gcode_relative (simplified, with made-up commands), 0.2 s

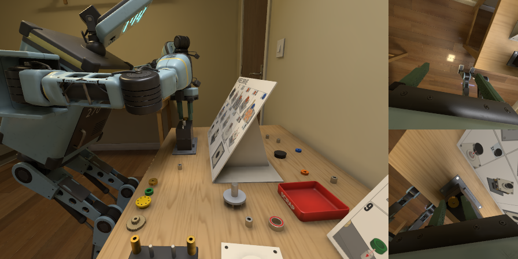R 485 -4 113, 1 0 -100, 90 -44 1, 36. L 448 363 248, 0 0 -100, 0 -100 0, 110. Base. Camera 570 -757 297, -6 95 -30, 100 5 -5

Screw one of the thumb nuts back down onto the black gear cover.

T1 G91 G1 X0.7 Y-0.1 Z0.0 A-0.5 B0.1 C13.5 S36.1
